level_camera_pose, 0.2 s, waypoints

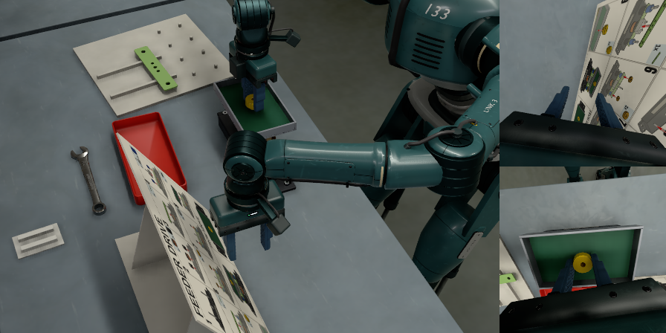R -11 986 1230, 0 100 0, 51 0 -86, 32. L -21 977 828, 0 100 1, -93 0 -37, 50. Base. Camera 1128, -1 69 72, 100 2 0
R497747558500600500551500414032 L495744457500600501407500463050 B500500500

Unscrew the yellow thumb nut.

R497747558501600500584499445000
